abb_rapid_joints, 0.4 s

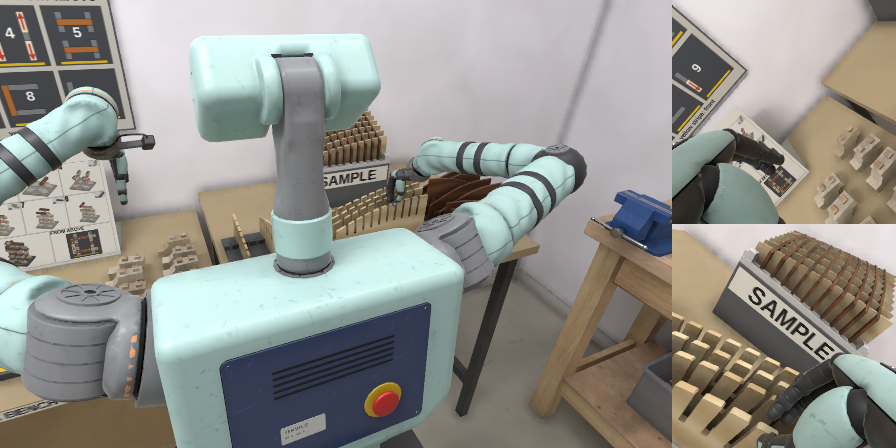R joints 66 98 -69 101 95 -43 46, 536 -435 124, 6 13 -99, 100 -9 5, 15, tips 13 27 104, 18 51 105, 3 58 107. L joints 81 65 -43 109 105 -113 94, 536 202 263, 0 0 -100, -100 0 0, 81, tips 13 10 103, 18 -89 104, 3 -89 105. Torso joints 231. Base. Camera -317 132 658, 77 -36 -52, -40 -92 4
T_ROB_R: MoveAbsJ [66.3,97.8,-68.9,100.7,95.1,-42.7,46.3], vmax, fine, tool0;
T_ROB_R: g_MoveTo 14.8;
T_ROB_R: Set_thumb [12.6,27.1,104.2];
T_ROB_R: Set_index [17.9,50.8,105.1];
T_ROB_R: Set_middle [3.2,58.3,106.7];
T_ROB_L: MoveAbsJ [81.5,65.2,-42.7,109.4,104.5,-113.3,94.1], vmax, fine, tool0;
T_ROB_L: g_MoveTo 80.6;
T_ROB_L: Set_thumb [12.7,10.3,103.3];
T_ROB_L: Set_index [17.8,-89.0,104.3];
T_ROB_L: Set_middle [3.5,-89.5,105.3];
Set_torso [231.4];
Set_base [0.0,0.0,0.0];

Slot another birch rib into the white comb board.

T_ROB_R: MoveAbsJ [67.0,98.1,-68.5,100.9,96.0,-43.9,46.5], vmax, fine, tool0;
T_ROB_R: g_MoveTo 13.0;
T_ROB_R: Set_thumb [12.5,27.2,104.2];
T_ROB_R: Set_index [18.0,50.7,105.1];
T_ROB_R: Set_middle [3.1,54.1,105.9];
T_ROB_L: MoveAbsJ [81.4,65.3,-42.7,109.5,104.5,-113.3,94.1], vmax, fine, tool0;
Set_base [-0.1,0.0,0.0];
